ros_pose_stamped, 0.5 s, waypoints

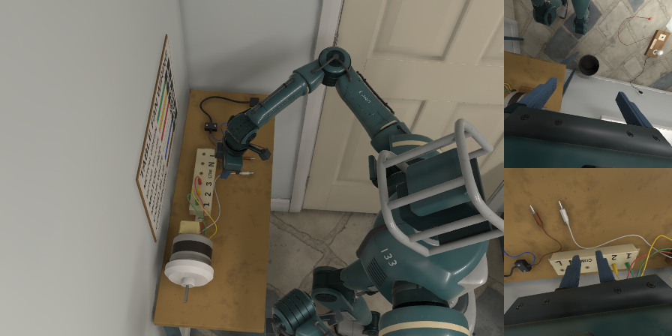R 513 -279 78, 25 -1 -97, -9 100 -3, 29. L 336 247 261, 0 0 -100, 0 100 0, 110. Base. Camera 406 554 1405, 2 -54 -84, -100 -6 2
right_pose: {position: {x: 0.5131, y: -0.2789, z: 0.0776}, orientation: {x: -0.048, y: 0.991, z: -0.011, w: 0.123}}
right_gripper: {position: 0.0285}
left_pose: {position: {x: 0.3358, y: 0.2468, z: 0.2605}, orientation: {x: -0.001, y: 1.000, z: 0.000, w: 0.001}}
left_gripper: {position: 0.1100}
base: {forward: 0.0000, left: 0.0000, turn_left: 0.000}

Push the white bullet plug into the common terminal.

right_pose: {position: {x: 0.4924, y: -0.2957, z: 0.0766}, orientation: {x: -0.068, y: 0.993, z: -0.020, w: -0.097}}
left_pose: {position: {x: 0.3359, y: 0.2469, z: 0.2604}, orientation: {x: -0.001, y: 1.000, z: 0.000, w: 0.001}}
base: {forward: 0.0000, left: -0.0002, turn_left: 0.000}
